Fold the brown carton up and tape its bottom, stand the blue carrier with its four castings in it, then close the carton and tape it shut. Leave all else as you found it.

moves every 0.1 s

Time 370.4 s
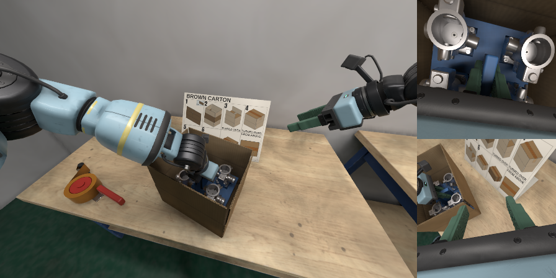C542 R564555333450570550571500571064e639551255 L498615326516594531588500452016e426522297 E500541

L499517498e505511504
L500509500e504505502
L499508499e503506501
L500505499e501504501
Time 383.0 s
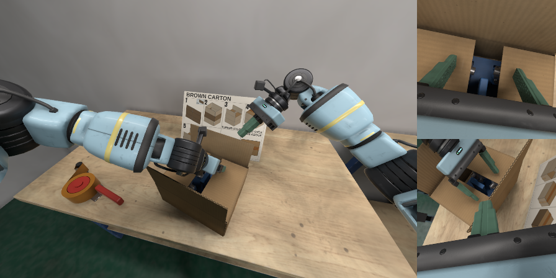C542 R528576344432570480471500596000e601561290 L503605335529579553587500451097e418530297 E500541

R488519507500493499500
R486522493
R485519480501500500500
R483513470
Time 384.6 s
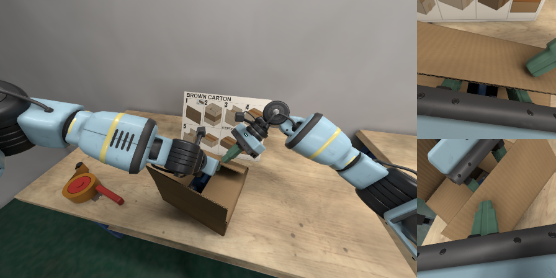C542 R515593329433570477467499594000e603573286 L501604333530579553587500451053e416530296 E500541

R502510496500501497500 L490470482499501501460
R500513494500501496500 L487461479500503501460e482472486
R498517491500500495500 L485457477501506501469e475468481
R496522490501499495500 L483455476502511500500e467470475
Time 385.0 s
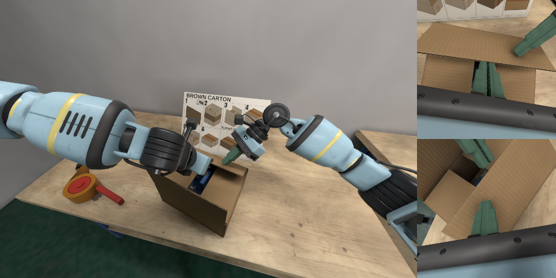C542 R515596327435573478468500595000e604572285 L496588324532580551584500446000e408520291 E500541

R495527490501500494500 L480456475502516499500e458476469
R497518496501500495500 L475468473501519499500e454487466
R498517497501500495500 L472479471501519500500
R498514497501500496500 L468489470500519500500
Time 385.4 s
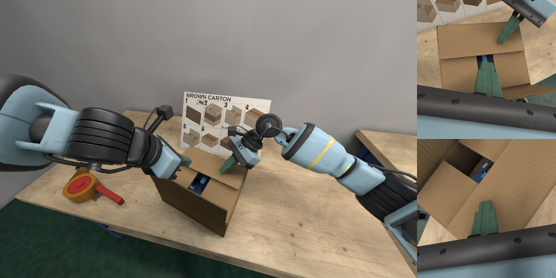C542 R514603325440578480468499595000e603575285 L485576311545579542567501426000e389513277 E500541

R499509498 L466493469500519500500
L467498472501519498500
R499504499500500499500 L472504478502517496500
L479513487502515494500
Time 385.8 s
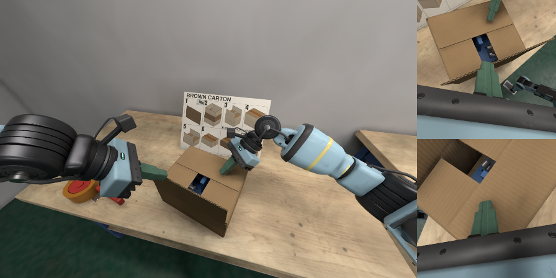C542 R514604325441579481468499595000e603575285 L472576300558575530545501411000e370522260 E500541

L486520493503513493500
L495521502503508494500
L504517512e504504509
L512512522e515495524
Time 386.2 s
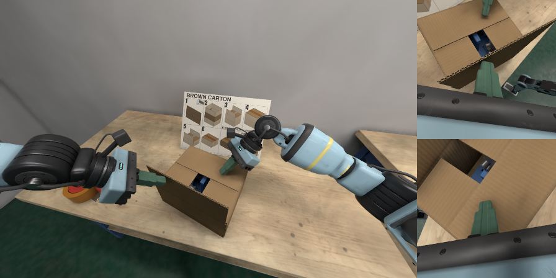C542 R514604325441579481468499595000e603575285 L471584303566571526536501407000e366531256 E500541

L517509530e519493530
L518513532e522497532
L517519530e522500530
L515525526
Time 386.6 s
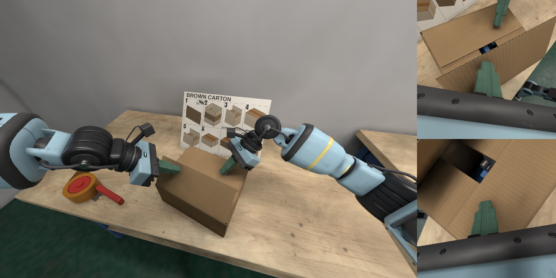C542 R514604325441579481468499595000e603575285 L478590316566570526536501407000e374529269 E500541

L513529522
L510530517
L508528512
R499503499 L505520507
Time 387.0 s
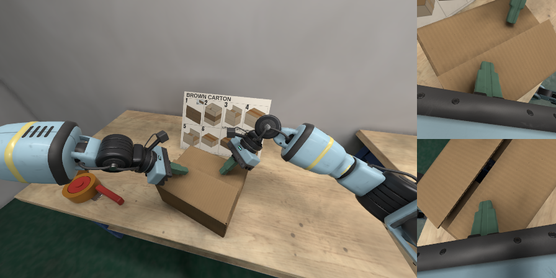C542 R514603325441579481468499595000e603575285 L482601322566571526536501407000e381534277 E500541

R499502499 L503510503
R502490505 L498493497
R507471513 L493473489e489484487
R510462518 L490465482
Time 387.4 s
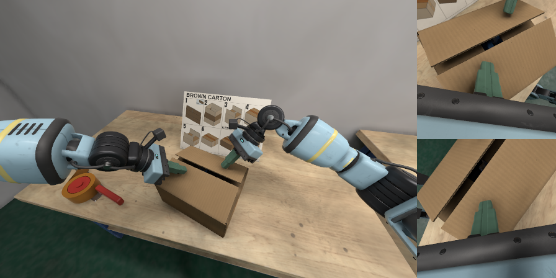C542 R516595328441579480468500595000e603572286 L480595319566571526536501407000e379532275 E500541

R510466518 L489468480
R507478514 L492479486
L497491494
R500499501
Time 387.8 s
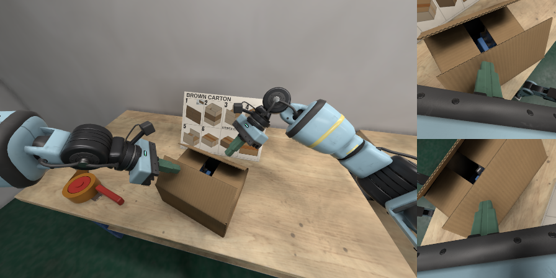C542 R518588333441579480468500595000e602566289 L478588314566571526536501407000e375529269 E500541

R500500500
R500500500500500499540 L500500500500501500540
R499489501500500499540 L498492497500501500540
R499472504500500500540 L495481493500500500540
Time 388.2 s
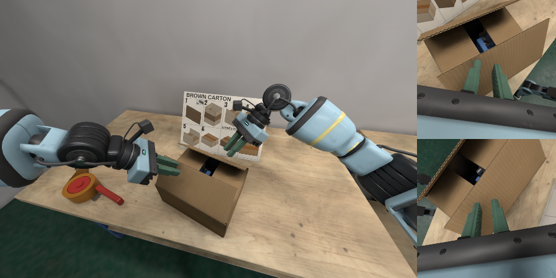C542 R518584333442579480468500595025e601565289 L477585313566571525535501406028e374528268 E500541

R498468504500500500540 L486481493502501503537
R497479502500500500540 L473492498505503509500e489495482
R495491501500503500540 L462501505507505513500e487499480
R494497500500506501540 L454504508507507514500e486502477
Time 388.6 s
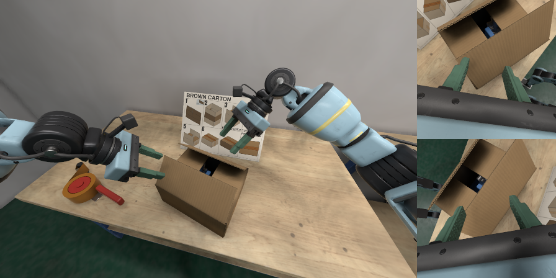C542 R516576334441579482471500596083e599560292 L464582313557577528529513405057e369527260 E500541

R491500498500508501535 L450507508505509514500
R488500496500509501500 L450507507503510514500
R485500494500510501500 L449509507500511514500
R483501491500510501500 L448511506498512513500
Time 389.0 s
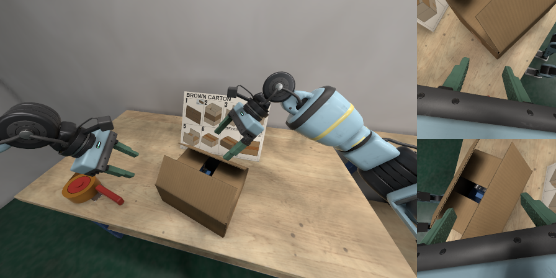C542 R511576332438578491485500599110e600561291 L442585316545587522510519402057e363530251 E500541

R481502489500509501500 L449514506496513510500e495506491
R478502488500509502500 L450516505494514508500e498505497
R476503486499509502500 L452517504493515505500e499506500
R475504485499509501500 L454519504492516502500e501505504
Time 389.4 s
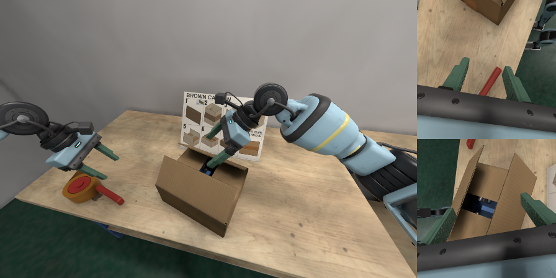C542 R501577326436577499499500600110e599563291 L420592318540591504487511401057e362534249 E500541

R480503488500507501500 L456520503492516499500
R488501493 L459520503493516497500
R495501497500501500500 L461521503493515495500
L463522503493515494500
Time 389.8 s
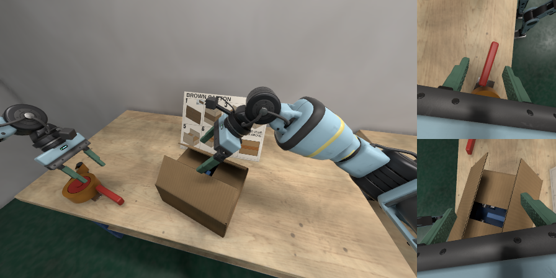C542 R496578324436577502504500600110e597563292 L402601319545588484464502407057e363537253 E500541

L473517502495511495500
L488508501
hold
hold
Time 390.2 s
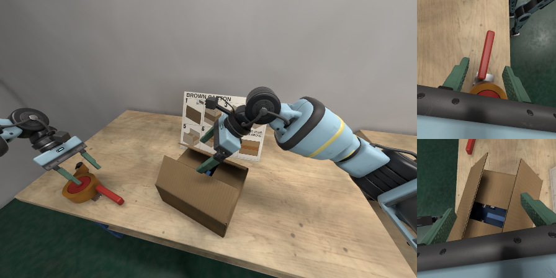C542 R496578324436577502504500600110e597563292 L397604319547586479458500409057e365539257 E500541

hold
Re505489500
Re508477501
Re509472501
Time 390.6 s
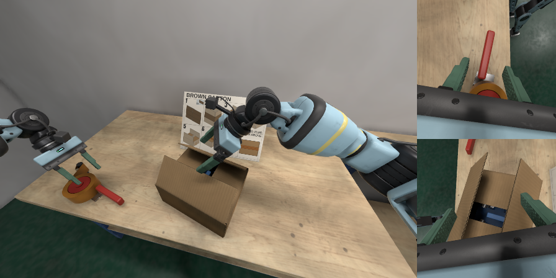C542 R496578324436577503504500600110e599559292 L397604319547586479458500409057e365539257 E500541

R500501499e508471500
Re507470499
R500500499499500500500e504471499
Re502471499
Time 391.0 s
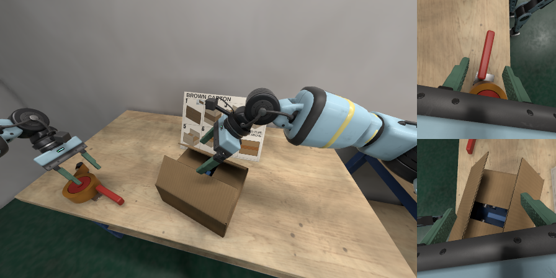C542 R496578324436577502504500600110e602546292 L397605319547586479458500409057e365539257 E500541

Re502471498
Re500473498
R501500500e499472497
R500501500e497472497
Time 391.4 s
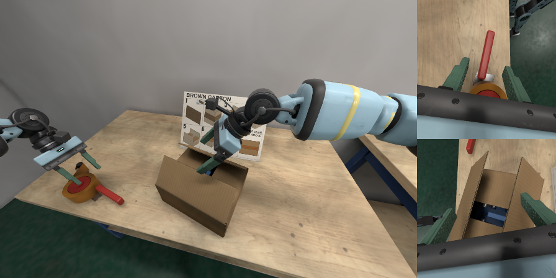C542 R496578324436577503504500600110e602534291 L397604319547586479458500409057e365539257 E500541

R500500500e496479498
hold
hold
hold
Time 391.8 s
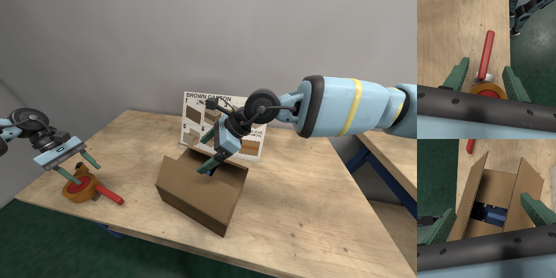C542 R496578324436577503504500600110e601528290 L397604319547586479458500409057e365539257 E500541

R498513497500504500500 L499513499
R496525495499507500500 L499526498e502504505
R497530497499501500500 L499530497
R499528499500494500500 L500527498
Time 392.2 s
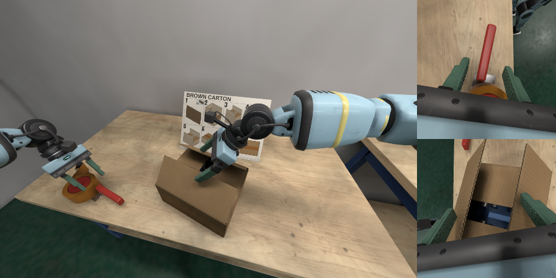C542 R495588323436577504507500600110e600530291 L397614318547586479458500409057e366541258 E500541

R501522500500488499500 L501523499
R500513500501484499500 L501518500
R500510501501483499500 L501516500
R500509500500482499500 L502517499
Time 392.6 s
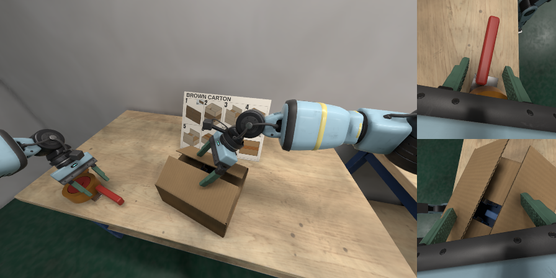C542 R495593323438577490484500599110e598540293 L398623318547586479458500409057e366544260 E500541

R500510500500482498500 L504517498
R500511500501482498500 L504517498
R500514500501482498500 L504516499
R500517500501482497500 L503514500
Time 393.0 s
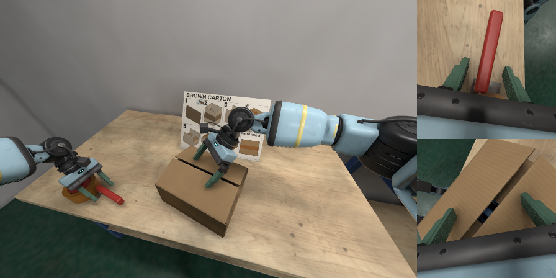C542 R495598323444579475459500591110e592546296 L399630317546586479458500409057e367547261 E500541

R500519501502485497500 L501512500
R499519501502488497500 L500509500
R499517500502492498500e488503503 L500505500
R500514500501496498500
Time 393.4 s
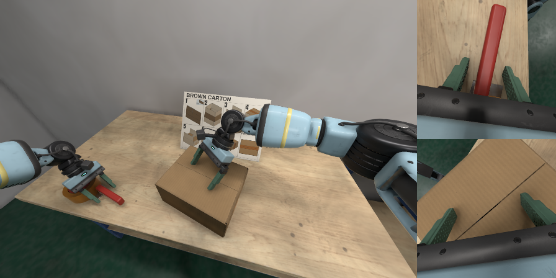C542 R495604323451581469446499584109e586549298 L399633317546586479458500409057e368549263 E500541

R500512500 L500501501
hold
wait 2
R500512500499498498500
hold
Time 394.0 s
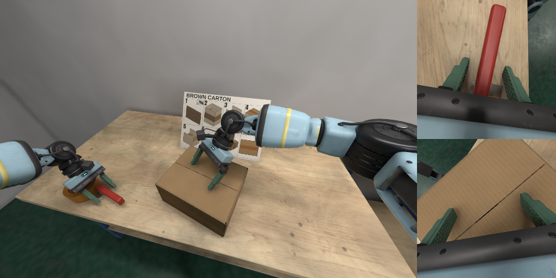C542 R495604323450581469446499584109e586549299 L399633317546586479458500409057e368549263 E500541

L499501502
L499501503
hold
hold
hold
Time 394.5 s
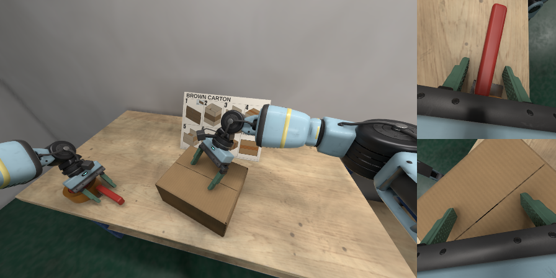C542 R495604323450581469446499584109e586549299 L399633318546586479458500409057e368549263 E500541

R500510500 L500501501500500500460
R500509500 L500501501500500500460
R500508500 L499500502500500500460
L499500501500500500462
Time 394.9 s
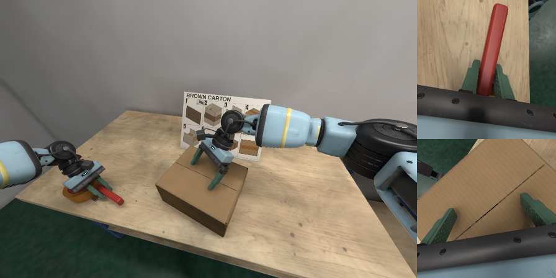C542 R495604323451581469446499584109e586549298 L399633318546586479458500409022e368549263 E500541

hold
L500501501
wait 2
L500487501
L500472499500501499500
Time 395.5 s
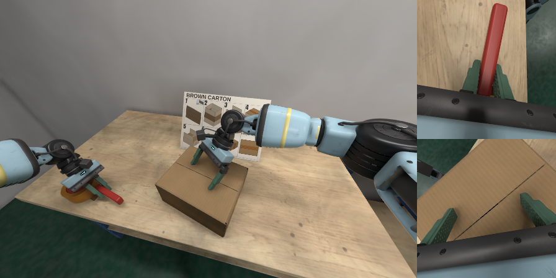C542 R495604323451581469446499584109e586548298 L400630317547586479458501409022e368548262 E500541

L502461491502506500500e490482484
L506457481503512500500e488481478
L510456474504513499500e486486472
L513458470503512499500e487490471
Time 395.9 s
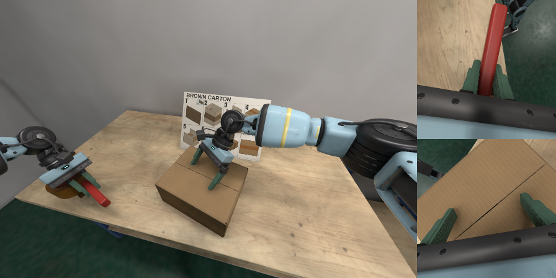C542 R495603323451581469445499584109e586548298 L403611308545586476445506417022e362541252 E500541

L516459470503512499500
L518456474503512498500
L521456478502510496500
L525455481502509494500
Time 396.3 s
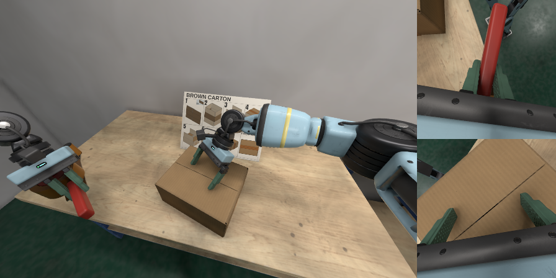C542 R495603323451581469445499584109e586548298 L412593297546585473433513427022e359539242 E500541

L527455482502509493500
L528455484503509492500
L530456486502507491500
L532456487501506491500e503487503
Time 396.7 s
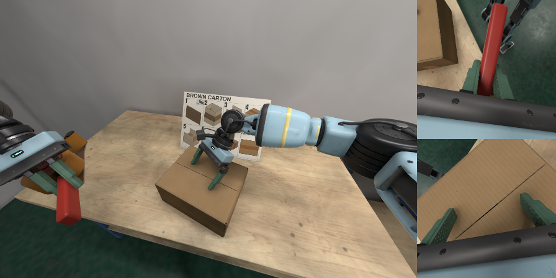C542 R495603323451581469445499584109e586548298 L425574289553579469427524436022e358537240 E500541

L535457490501505490500
L537457492501503489500
L538458493501502489500
L539459494500502489500
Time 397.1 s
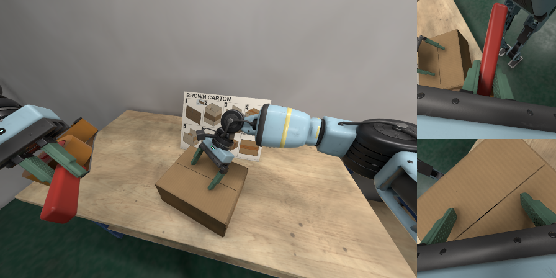C542 R495603323451581469445499584109e586548298 L441555285563570468429536440022e360532243 E500541

L541460496499500487500
L543461498499498486500e507485511
L544462500499496486500
L545463501498495486500
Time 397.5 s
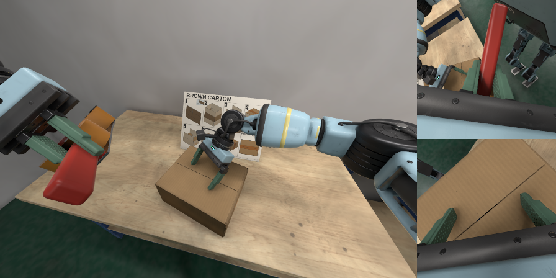C542 R495603323451581469445499584109e586548298 L459539283577556468439548437022e363526249 E500541

L546465503498495486500
L548467504497493485500e511488516
L549469506497491484500e512487515
L548471507496490485500
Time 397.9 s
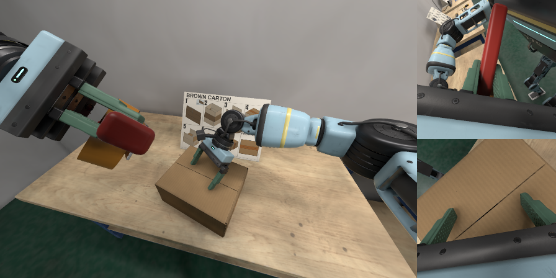C542 R495603323451581469445499584109e586548298 L480525284590536475458557429022e368521256 E500541

L546476509496489485500
L545483510496488485500
L542489510496487485500
L538493510495487486500
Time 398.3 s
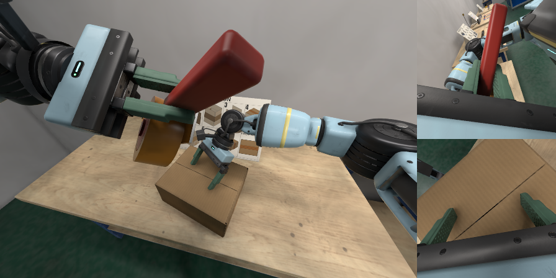C542 R495603323451581469445499584109e586548298 L499519287599514490484558420022e374521265 E500541

L536496511495487486500
L535497512496486487500
L534497511496486487500
L532497511495486487500
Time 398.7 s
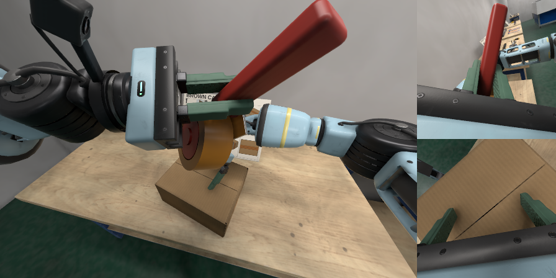C542 R495603323451581469445499584109e586548298 L515518291599494509511553416022e383525277 E500541

Re496502501 L528501511495486487500e531524532
L526505511496486487500e535529532
L524511511496486488500e539534530
L523515510495486488500e542541528
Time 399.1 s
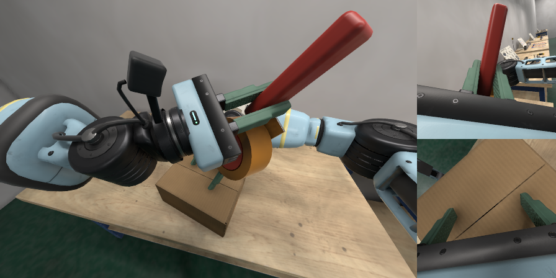C542 R495604323451581469445499584109e585548298 L526521295593478530537544418022e398537290 E500541

L521519510495486487500e547545523
L520520509496486487500
L517521508496486487500
L515523508496486487500
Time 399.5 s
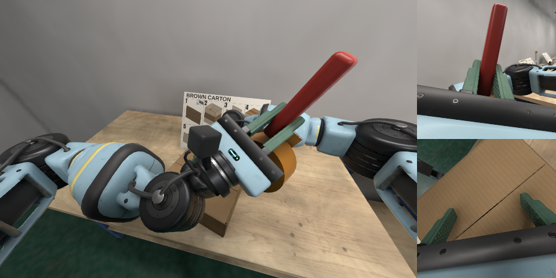C542 R495604323451581469445499584109e585548298 L535530299579463550561530426022e418557298 E500541

L513525507496486487500
L512528506496486487500
L511531506497486487500
L510534505497486488500e537541483
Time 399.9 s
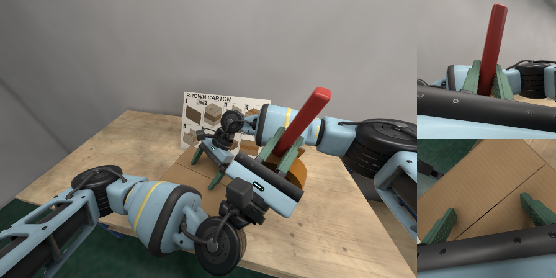C542 R495604323451581469445499584109e586548298 L540543301558452566579513441022e436579294 E500541

L509537505496487488500e535537480
L507535504497488488500e531533479
L504522502498492492500
L501507501
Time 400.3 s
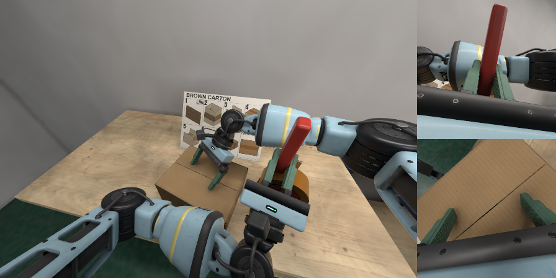C542 R495603323451581469445499584109e585548298 L543555302540448575588500453022e448592286 E500541

hold
hold
L497518504
R500507499 L495534506
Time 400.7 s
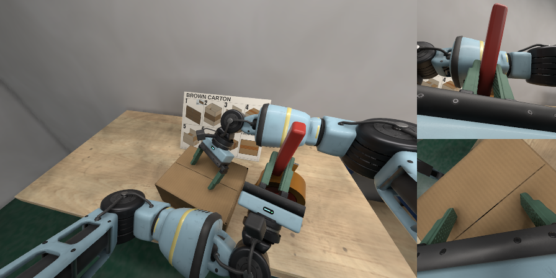C542 R495603323451581469445499584109e585548298 L542560303541449576588500453022e448594285 E500541

L492531507
L490517507e488502499
L490507507e489497502
L490502507
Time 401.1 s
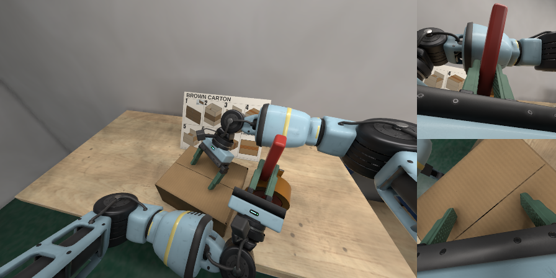C542 R495604323451582469445499584109e586548298 L538567305541449575588500452022e442596284 E500541

L490500506
L490500507
L493500506
hold
